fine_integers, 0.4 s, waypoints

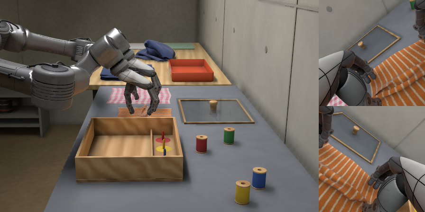R 656 -40 56, 1 0 -100, 100 -3 1, 42, tips 14 22 134, 25 80 135, 7 80 135, -11 80 131. L 667 131 57, 1 0 -100, -100 4 -1, 42, tips 14 -22 134, 25 -80 135, 6 -79 135, -11 -80 131. Base. Camera 692 -1438 480, 2 96 -28, 100 -2 0
65634,-4003,5641,22533,21800,71,4169,1388,2184,13381,2457,7975,13529,666,7970,13516,-1112,8006,13117,66731,13149,5700,-21741,22593,-95,4154,1386,-2176,13384,2501,-7959,13544,650,-7940,13545,-1124,-7988,13135,0,0,0

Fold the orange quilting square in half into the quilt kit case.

64756,-3992,4622,22632,21702,56,4134,1383,2195,13382,2533,7929,13498,671,7969,13519,-1106,7938,13146,66133,13210,4736,-21657,22695,-85,4154,1427,-2170,13389,2498,-7967,13541,661,-7884,13544,-1121,-7997,13131,2,2,1
